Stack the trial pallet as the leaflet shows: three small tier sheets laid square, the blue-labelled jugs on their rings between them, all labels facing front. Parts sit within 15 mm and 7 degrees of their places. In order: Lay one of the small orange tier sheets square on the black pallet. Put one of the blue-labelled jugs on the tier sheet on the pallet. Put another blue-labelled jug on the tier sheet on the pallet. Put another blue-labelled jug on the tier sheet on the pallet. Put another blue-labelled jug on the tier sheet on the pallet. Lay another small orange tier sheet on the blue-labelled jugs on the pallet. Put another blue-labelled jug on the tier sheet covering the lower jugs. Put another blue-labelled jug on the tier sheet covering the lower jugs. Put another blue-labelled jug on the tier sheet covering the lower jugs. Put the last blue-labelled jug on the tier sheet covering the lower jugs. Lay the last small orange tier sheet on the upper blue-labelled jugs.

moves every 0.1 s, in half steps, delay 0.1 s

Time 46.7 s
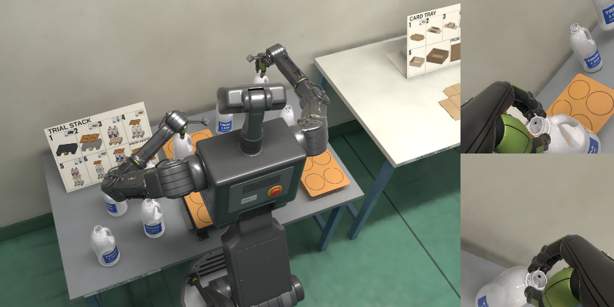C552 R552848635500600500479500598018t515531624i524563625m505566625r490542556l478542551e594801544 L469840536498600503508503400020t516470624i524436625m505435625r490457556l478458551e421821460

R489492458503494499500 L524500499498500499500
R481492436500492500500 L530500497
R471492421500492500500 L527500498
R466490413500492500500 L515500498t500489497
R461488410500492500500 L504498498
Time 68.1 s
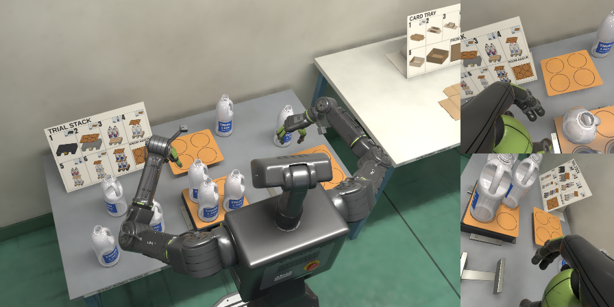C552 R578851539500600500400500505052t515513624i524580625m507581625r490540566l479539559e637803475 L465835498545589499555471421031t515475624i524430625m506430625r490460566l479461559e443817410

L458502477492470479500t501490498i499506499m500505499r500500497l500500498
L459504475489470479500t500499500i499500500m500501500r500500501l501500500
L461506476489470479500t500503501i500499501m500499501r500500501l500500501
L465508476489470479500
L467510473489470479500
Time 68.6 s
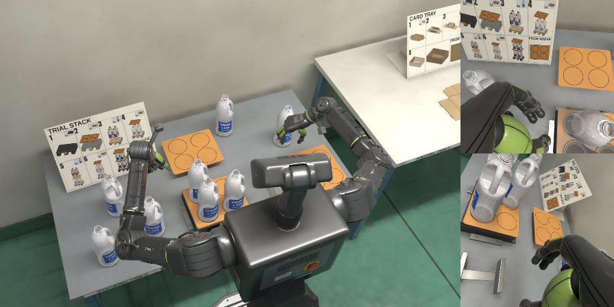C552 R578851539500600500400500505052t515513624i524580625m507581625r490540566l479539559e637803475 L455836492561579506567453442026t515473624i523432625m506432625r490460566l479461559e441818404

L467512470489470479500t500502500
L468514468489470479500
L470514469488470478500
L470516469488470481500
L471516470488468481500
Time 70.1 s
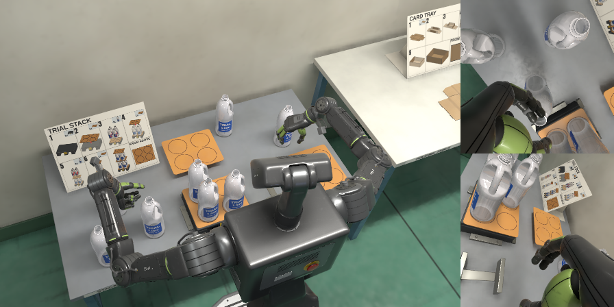C552 R578851539500600500400500505052t515513624i524580625m507581625r490540566l479539559e637803475 L432848472573548549544413520029t515475624i524432626m506431626r490460566l479461560e440825387

L488510485495486490500e488492488
L492504490497492493500e491492492
L496500495498496496500
hold
hold
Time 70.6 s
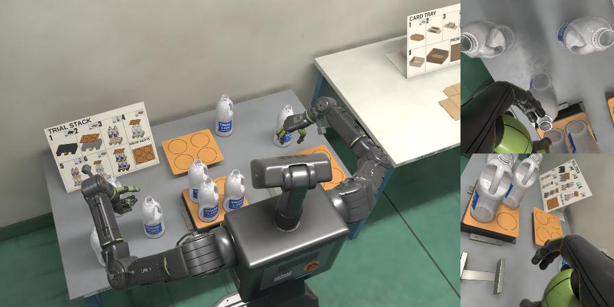C552 R578851539500600500400500505052t515513624i524580625m507581625r490540566l479539559e637803475 L430850470571545554536411528029t515475624i524432626m506431626r490460566l479461560e438823384

hold
hold
hold
R503498499 L503498499
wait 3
B502499500
B510495500
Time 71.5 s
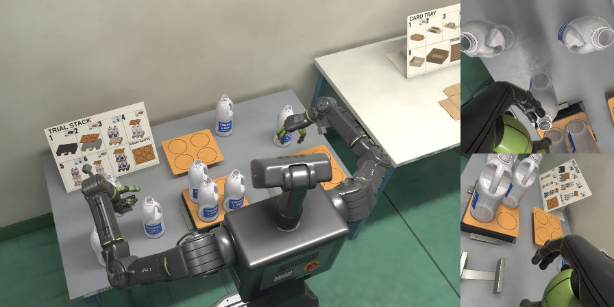C552 R578851539500600500400500505052t515513624i524580625m507581625r490540566l479539559e637803475 L430850470571545554536411528029t515475624i524432626m506431626r490460566l479461560e438823384

B521489500
B532484500
B540480500
B547476500
B551474501
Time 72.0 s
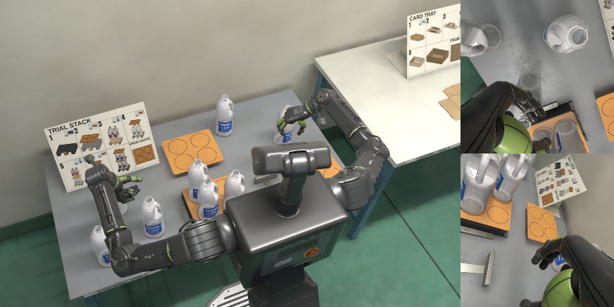C552 R579851553500600500400500505052t515513624i524580625m507581625r490540566l479539559e637803489 L431849484571545554536411528029t515475624i524432626m506431626r490460566l479461560e439823399

B552473501
B551474500
B547476500
B541479500
B533483500
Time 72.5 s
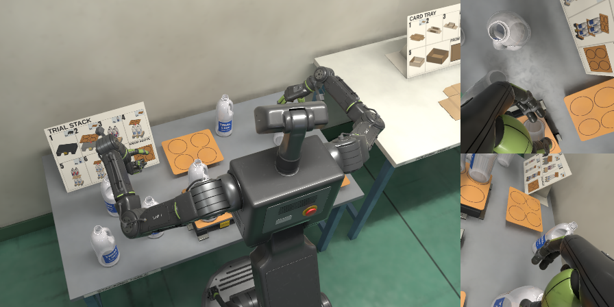C552 R582851584500600500400500504052t515513624i524580625m507581625r490540566l479539559e640803519 L434850515571546554536411528029t515475624i524432626m506431626r490460566l479461560e442823428

B524487500
B513493500
hold
hold
hold
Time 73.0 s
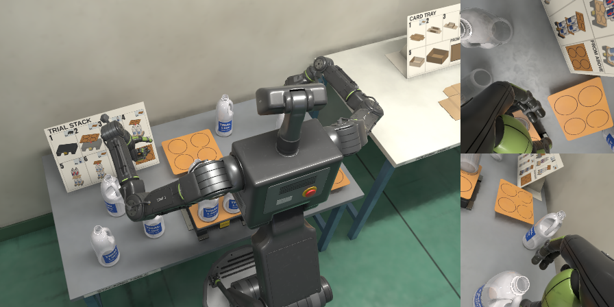C552 R583851596500600500400500504052t515513624i524580625m507581625r490540566l479539559e642802531 L435850527571546554536411528029t515475624i524432626m506431626r490460566l479461560e443823440

hold
hold
hold
hold
hold
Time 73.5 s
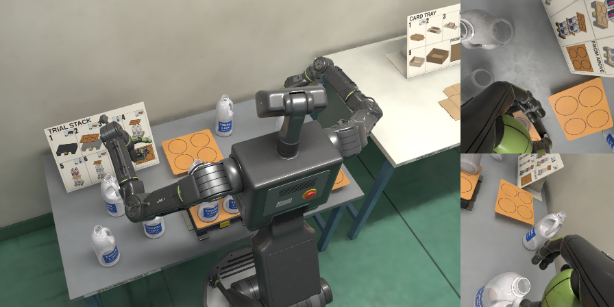C552 R583851596500600500400500505052t515513624i524580625m507581625r490540566l479539559e641803532 L435850527571545554536411528029t515475624i524432626m506431626r490460566l479461560e443823441

hold
hold
R497526501 L503512502
R496550502t500505500i500495500m500495500 L506528506501502498500
R496554502 L510546506499502497500
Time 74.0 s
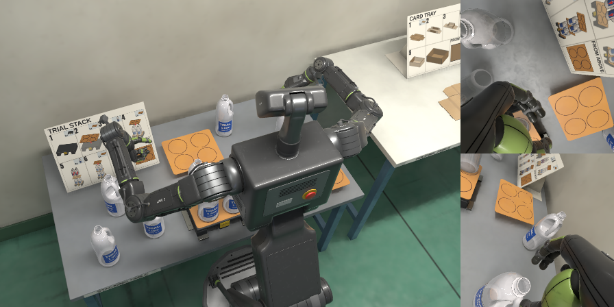C552 R583853596500600500400500504052t515513624i524580625m507581625r490540566l479539559e641803531 L435850527571545554536411528029t515476624i524432626m506431626r490460566l479461560e443823441

R499538502t500510500i500490500m500490500 L513556506498502496500
R499522497t500502500i499500500m500499500 L515564507
R500510496t500507499i499498500m500498499r500500498l500500499 L515568507498502499500
R502504497t500507500i500492500m500491500r500499500l500500501 L517568506
R501502498t500510500i500489500m500489500r500500501l500500501 L519566507499500502500
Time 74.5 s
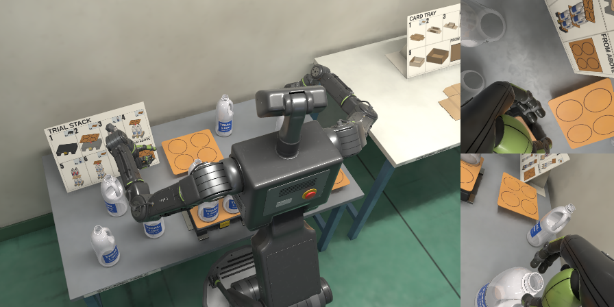C552 R582863596500600500400500504039t515521624i523574625m507574625r490540566l479539559e638807531 L438866529573544552534410528029t515476624i524432626m506431626r490460566l479461560e447827443

R501500498t500509501i500489501m500489501r500500501l500500501 L517570506
Rt500503500i499500500m500500499l500500499 L517572503501498503500
Rt501508497i499498498m499498498r500500497l500500497 L515572502
Rt501514495i499495497m499496497l501500497 L515572502
R501490498i500493498r500500497 L514568504502498501500
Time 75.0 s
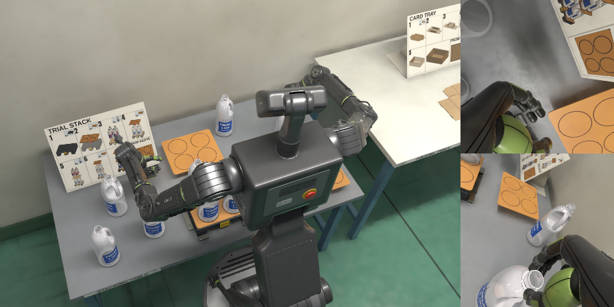C552 R582863596500600500400500504022t515529624i523566625m506565625r490540566l479539559e638807531 L443886531573545552535411528029t515476624i524432626m506431626r490460566l479461560e453831445

R501478498t501512497i499491498m500494498r500500497l501501497 L516564505
R501458498r500500497 L517558506501498503500
R498444499t501512497i499491498r500500497 L516550505
R499436497t501514496i499491498m500494499r500500497l500500498 L514538504501498503500
R500440496l500500498 L511526502503498502500
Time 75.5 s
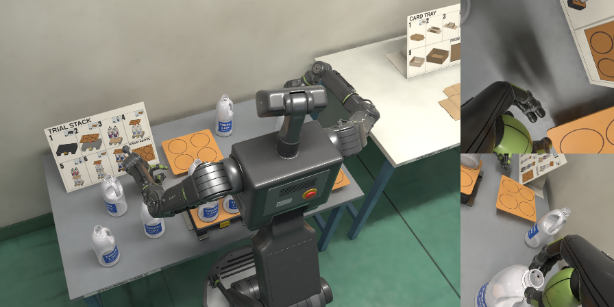C552 R582856596500600500400500505019t515531624i524565625m506563624r490540561l479540555e640805531 L447903532572545553535411528029t515476624i524432626m506431626r490460566l479461560e459833451

R500460496t502515495i498490497r500501497l500500498 L506512499
Rl500501498
L500498500
hold
Rt502515496m500494497r500501499l500501499
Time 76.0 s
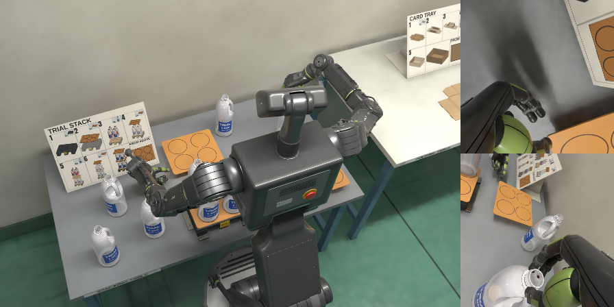C552 R582848596500600500400500505018t515531623i523565625m506563625r490541557l479541552e641802532 L448907533571545554536411527029t515476624i524432626m506431626r490460566l479461560e460834452

R498496496
R486490484500504500500
R472484469502508501500m500494498r499501499
R458480453502508501500
R447478441499508502500e518498490
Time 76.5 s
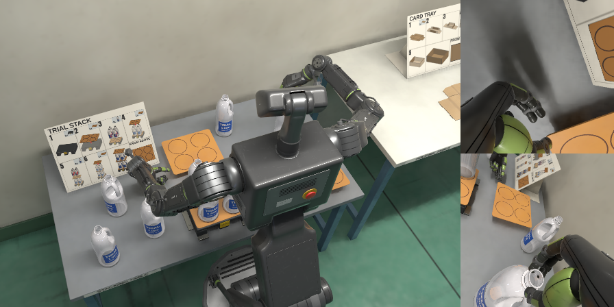C552 R579847593500600500400500507018t515531624i523565625m506563624r490542556l478542551e643802531 L448907533571545554536411527029t515476624i524432626m506431626r490460566l479461560e460834452

R438480433499508502500e511498493
R433478430499508502500
R430476426499508502500
R431478422499508502500
R432476420501508503500
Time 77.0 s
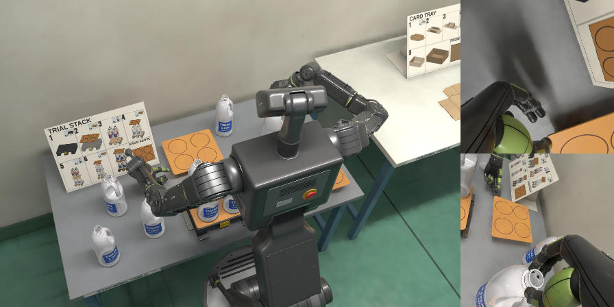C552 R563841576499600500401499515018t515531624i523565625m506563625r490542556l478542551e645803529 L448907533571545554536411527029t515476624i524432626m506431626r490460566l479461560e460834452

R435476418501508503500
R441476417499512502500
R444478416499514502500
R440486418502512501500
R436494421500510500500
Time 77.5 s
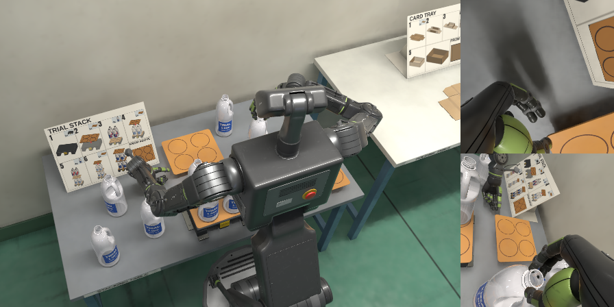C552 R546836555497600501403497524018t515531624i523565625m506563625r490542556l478542551e641806530 L448907533571545554536411527029t515476624i524432626m506431626r490460566l479461560e460834452

R432498423499510502500
R430502424499508502500
R428506423500508500500
R430508424502508501500
R434510431502508501500
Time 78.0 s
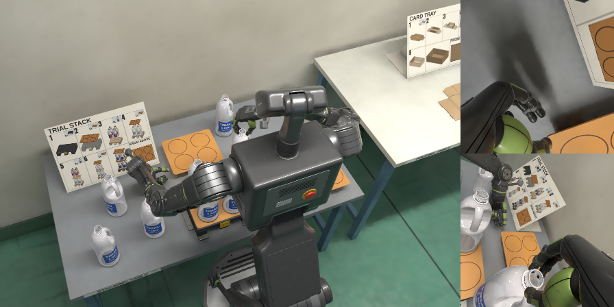C552 R527836534497600501406497533018t515531624i523565625m506563625r490542556l478542551e622816532 L448907533571545554536411527029t515476624i524432626m506431626r490460566l479461560e460834452

R441512443500508500500
R458512458499506502500
R476510471501506503500
R491506485
hold
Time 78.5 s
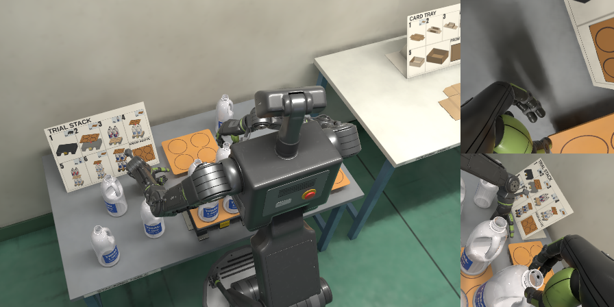C552 R513840521496600502408496539018t515531624i523565625m506563625r490542556l478542551e605824529 L448907533571545554536411527029t515476624i524432626m506431626r490460566l479461560e460834452

hold
R503498499500500500500
hold
R502504497
R502510492
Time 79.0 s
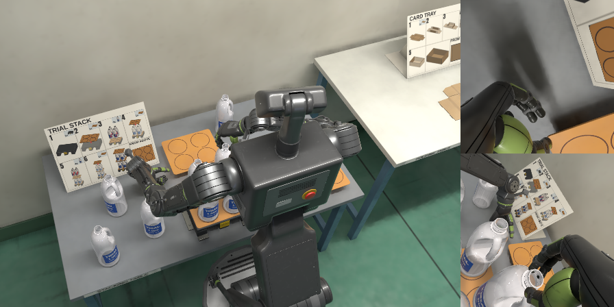C552 R512840521496600502408496540018t515531624i523565625m506563625r490542556l478542551e604824529 L448907533571545554536411527029t515476624i524432626m506431626r490460566l479461560e460834452

R502514489499500497500
R502514489
R501514491
R501514494500498500500t501515495i499489497m500495498r500501500
R502512497
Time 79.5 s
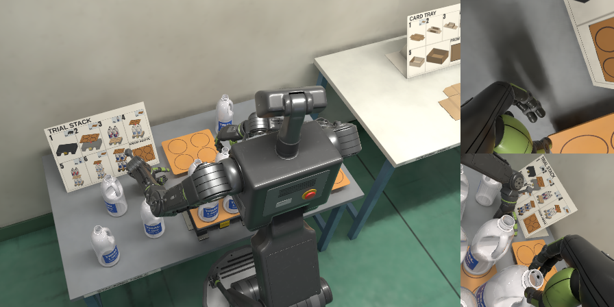C552 R512844519497600502408497540018t515531624i523565625m506563625r490542556l478542551e604826527 L448907533571545554536411527029t515476624i524432626m506431626r490460566l479461560e460834452

R504510498500500500500
R502506497
R501504498
hold
R504500498t501512497i498492498m500496499
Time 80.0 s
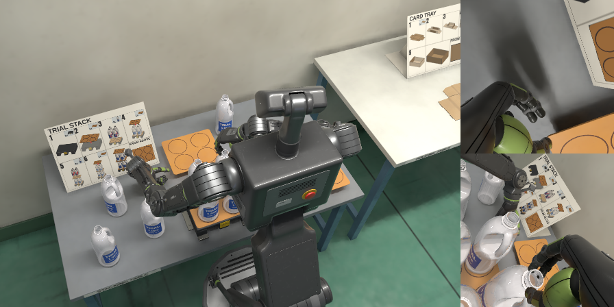C552 R512847518498600502408497539018t514531624i524565625m506563625r490543556l478542551e605827526 L448907533571545554536411527029t515476624i524432626m506431626r490460566l479461560e460834452

R504500498t500504499i499497499m500499499
R503500499t500499500i500501500m500501500
Rt500497500i500503500m500503500
Rt500495500i500505500m500505500
Rt501483500i500516500m500517500r500498503l500498504
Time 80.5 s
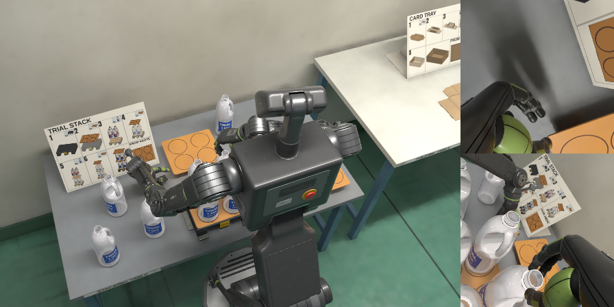C552 R512847518498600502408497539022t514529624i524566625m506564625r490543556l478542551e605827526 L448907533571545554536411527029t515476624i524432626m506431626r490460566l479461560e460834452

Rt501485500i500513500m500515500r500497504l500499503
Rt501489500r500498507l501498506
Rm500503500l501499504
Rr500500504l500500503
Rr500500502l500500502
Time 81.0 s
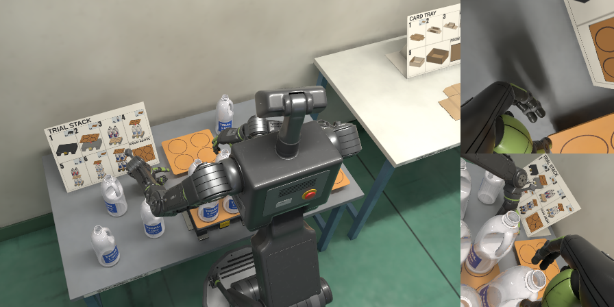C552 R512847518498600502408497539052t515513624i524581625m506580625r490540563l479539557e605827526 L448907533571545554536411527029t515476624i524432626m506431626r490460566l479461560e460834452

Rr500500502l500500502
Rr500500502
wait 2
R500500504499500497500t500512500i500488500m500489500
R496500507498502496500
R497498505498502496500t500512500i500488500m500488500
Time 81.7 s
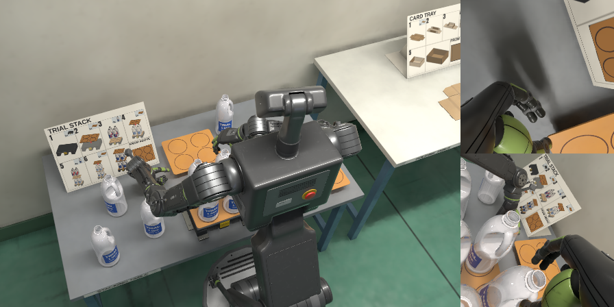C552 R512847518498600501408498539049t515515624i524579625m506579625r490540566l478539559e605827526 L448907533571545554536411527029t515476624i524432626m506431626r490460566l479461560e460834452

R500500500t500510500i500488500m500488500
Rt500509500i500495500m500494500
Rt500503500i500494500m500495500
Ri499497499m500499499
Rt501508497i499493498m500495498r500500498l501500498
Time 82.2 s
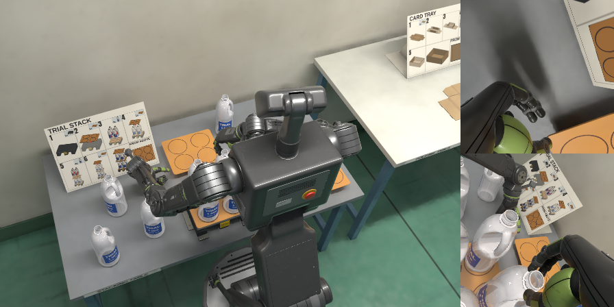C552 R511847519500600500408500540022t515528625i524564626m506564626r490540566l478539559e603826526 L448907533571545554536411527029t515476624i524432626m506431626r490460566l479461560e460834452

R501494498t502516495i498492497m500493497r500500497
R501486498t502518494i498492497l501500497
R502476497t502518494i498490497m500492497r500500497
R504474498t502517495r500500497l500500498
R503480499l500500498
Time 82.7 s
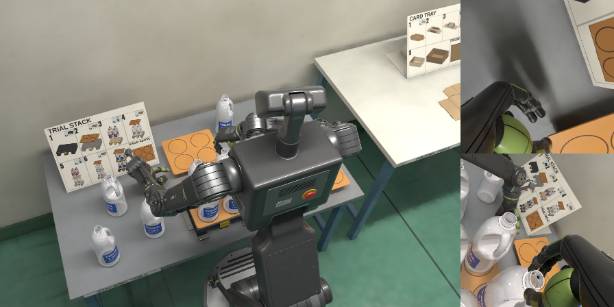C552 R511845519500600500408500540019t515529624i524563625m506563625r490540563l479539556e602826527 L448907533571545554536411527029t515476624i524432626m506431626r490460566l479461560e460834452

Rr500500497l500500498
hold
Rt501517495r500501497l500501498
R504500498
R503506495501506503500
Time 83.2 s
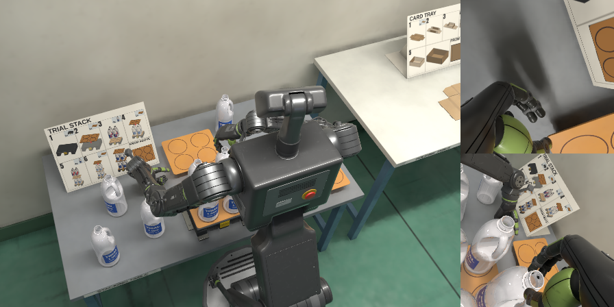C552 R511843519500600500408500540019t515529624i524563626m506563625r490541559l479540553e601825528 L448907533571545554536411527029t515476624i524432626m506431626r490460566l479461560e460834452

R504512493501512506500r500501498l500501498
R507512493501512506500
R508510495501508503500
R504508498499504502500
R503506499r500502499
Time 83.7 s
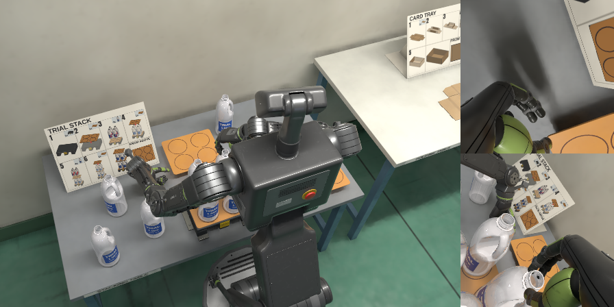C552 R512846518497600501412497547019t515529624i524563626m506563625r490542556l478541551e603828525 L448907533571545554536411527029t515476624i524432626m506431626r490460566l479461560e460834452

R503504499
R503502499t501513497i499492498m500494498r500501500
R503502499t500504499i500497499m500498499r500499500
Rt500499500i500501500m500501500
Rt500497500i500504500m500503500r500499500
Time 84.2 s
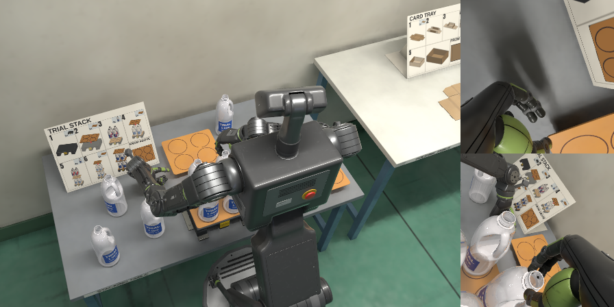C552 R512847518497600500412497547020t515528624i524563626m506563625r490542556l478541551e604828524 L448907533571545554536411527029t515476624i524432626m506431626r490460566l479461560e460834452

Rt500496500i499505500m500505500
Rt500484500i500518499m500518500r500499504l500500503
Rt500487500i500515499m500515500l500499503
Rt500491500i500510500r500499507l501498506
Rl500499504
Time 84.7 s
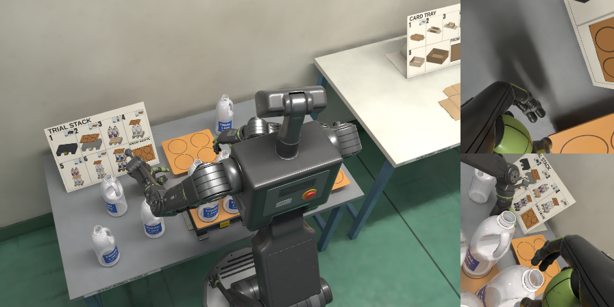C552 R512847518497600500412497547051t515514624i524580625m506579625r491541559l478541554e604828524 L448907533571545554536411527029t515476624i524432626m506431626r490460566l479461560e460834452

Rr500499504l500500503 L506498501
R501490498l500500502 L520502513
R502478497r500500502l501499503 L537506523
R503460499 L545508530
R504448509500502500500 L542510531t500496500i500504500m500504500
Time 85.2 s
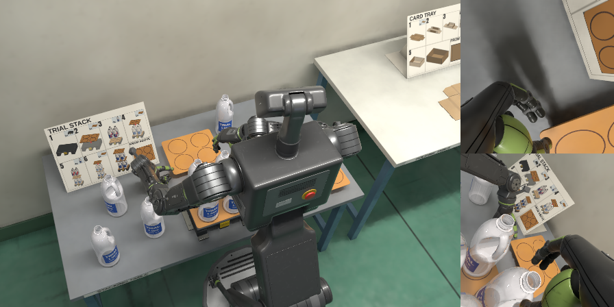C552 R512845518497600500412497547052t515513624i524580626m506580625r491540565l479539559e603828525 L453908536571545554536411527029t515476624i524432626m506431626r490460566l479461560e462835454

R498454541500506500500e485472528 L533508523t500495499i500504499m500503499l500500499
R492470575501512498500e496468530 L524504515t500495500i500506500m500505500l501500500
R488486599501512498500e503472525 L511498509t500496500i500506500m500505500l501500500
R490498607500510500500e506476520 L507496504l500500501
R494502609500510500500 L503498499t500497500i500506500m500505500
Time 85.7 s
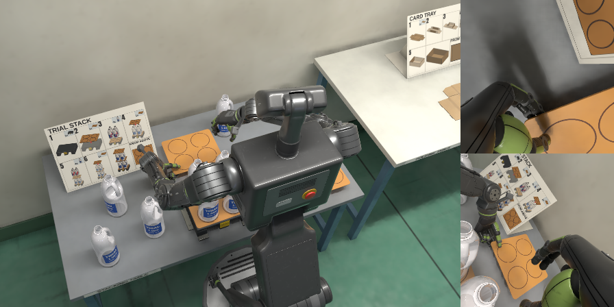C552 R510837535498600501416498554052t515513624i524580626m506581625r491540566l479539560e600821531 L459910542571545554536411527017t515470624i524438626m506437626r490460566l479461560e466835459

R497498608500510500500 Lt500496500i500506500m500505500
R499500608500510500500 Li500506500m500505500
R506508609500512500500 Lt500496500i500507499m500506499l500500499
R509514607502512501500 Lt500496500m500506499
R513516604502512501500 Lt499496500m500505500
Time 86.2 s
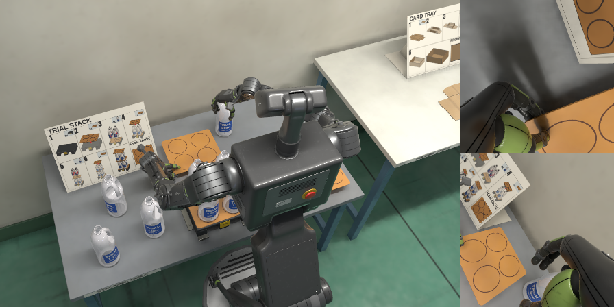C552 R510838565499600500421499562052t515513624i524580626m506581625r491540566l479539560e601815536 L459910542571545554536411527005t516465624i524447626m506445625r490460566l479461560e466835459

R510518602501512498500 L501490498503500495500t500499500i500501500m500500501
R504516604501510498500 L501482498510500487500t500493498i499504499m500501499r500500499
R501516604502508501500 L499470497514500481500t501486495i498507497m499504497r500500497l501500497
R503518603502508501500 L499458497519500477500t502483493i497509496m499507496
R501520594503510499500 L500446496521500473500r500500497
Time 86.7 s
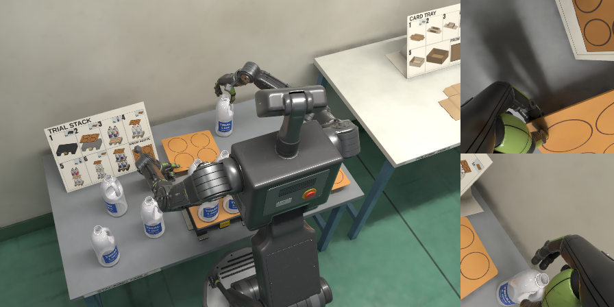C552 R511844593499600499427500569052t515513624i524580626m506581625r491540566l479539560e596810539 L459905542575533557526406520000t515462624i524449625m506447624r490460564l479461558e465835457

R498522583503510499500 L501440494522500471500t502484494i498509497m500507497r500500497l501500497
R499524558502508501500 L502442497523500470500r500500497
R501522536503506499500 L504450500522500471500m500505498r500500497
R504512517503504499500 L504468500516500482500m500504498r500500497l500500498
R502502504
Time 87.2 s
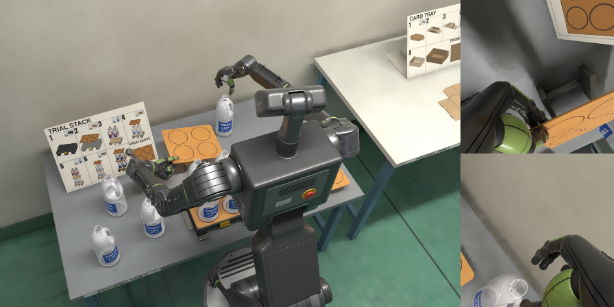C552 R511850610500600500432500574052t515513624i524580626m506581625r491540566l479539560e584803541 L460891542579502561501400501000t515463624i524450625m506449624r491460560l479461554e464836454

hold
Lr499499498l500499499
hold
hold
L503496499t502482493r500499499l500499499
hold
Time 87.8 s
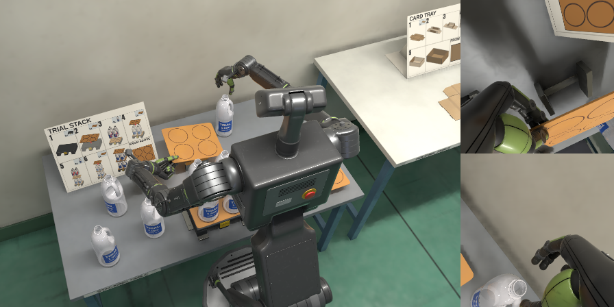C552 R511850611500600500433500574052t515513624i524580626m506581625r491540566l479539560e584803541 L460890542579500561500400500000t515463624i524450625m507449624r490460557l479460552e464836454

hold
Lr500498499l500499499
hold
hold
R502498497 L503476495501500498500
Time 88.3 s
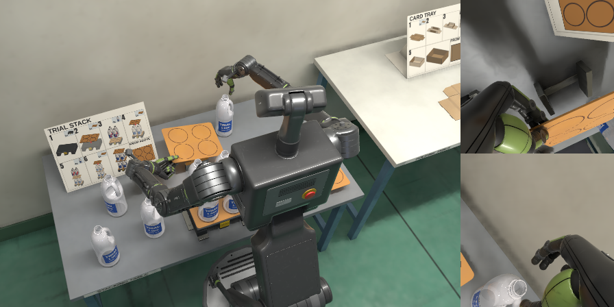C552 R511850611500600500433500574052t515513624i524580626m506581625r491540566l479539560e584803541 L460890542579500561500400500000t515463624i524450625m507449624r490458556l478458551e464836454

R505500496 L506452490
R505500496 L511432474500498496500e497514444
L516418463501498494500
L518412455500498493500
L518412455501498491500
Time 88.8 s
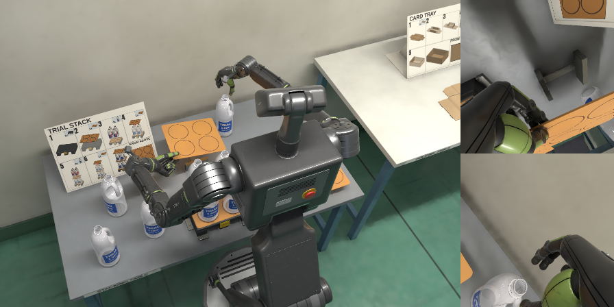C552 R512850611500600500433500574052t515513624i524580626m506581625r491540566l479539560e584803541 L462877537579498562497400500000t515463624i524450625m507449624r490457556l478458551e464839443

L517410457501498491500i497509496m499503498
L513406456502500492500
L513406456502500492500
L514410455500500493500
L521422443500500493500
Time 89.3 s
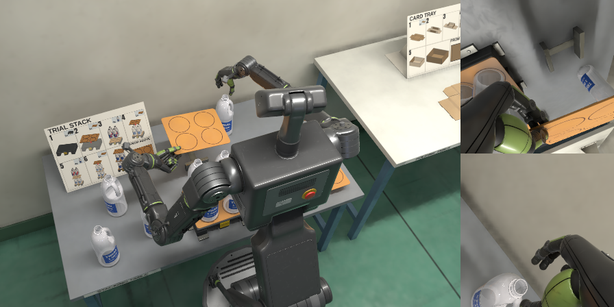C552 R511850610500600500433500574052t515513624i524580626m506581625r491540566l479539560e584803541 L465853526577493563491400500000t515463624i524451625m506448624r490457556l478458551e464839428

L530436429
L538454415500500496500
L543470407e537500422
L543482404502500497500
L542490406
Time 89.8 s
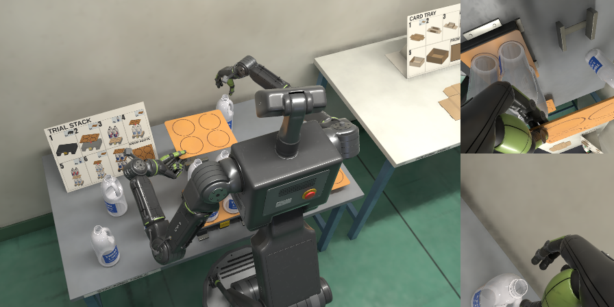C552 R511850610500600500433500574052t515513624i524580626m506581625r491540566l479539560e584803541 L473838506576491564488401501000t515463624i524451625m506448624r490457556l478458551e468839410

L545496408
L546500411504502498500t504482493m500504499
L543502419e571480431
L539502430504500500500
L531504446
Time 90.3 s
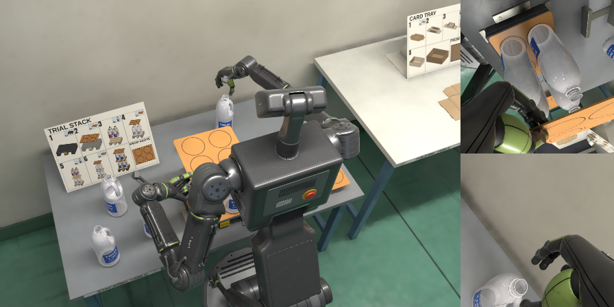C552 R512850610500600500433500574052t515513624i524580626m506581625r491540566l479539560e584803541 L484837482576489564486401499000t515463624i524451625m506448624r490457556l478458551e484834387

L520506463503500502500
L512504481503500502500
hold
hold
L501498498
